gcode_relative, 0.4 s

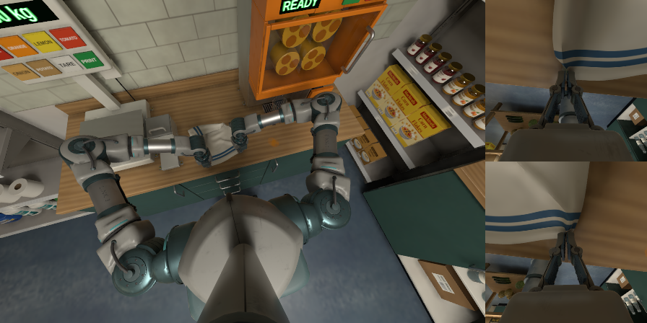R 409 -101 21, 0 0 -100, 21 -98 0, 2. L 374 80 20, 0 0 -100, 10 -100 0, 2. Base. Head -16 69. Camera 51 -15 807, 35 -10 -93, -27 -96 0

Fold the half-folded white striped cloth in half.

T1 G91 G1 X-0.3 Y0.3 Z33.2 A0.1 B0.0 C-2.2 S0.3
T2 G91 G1 X0.4 Y-0.7 Z33.0 A0.0 B0.0 C4.1 S1.1
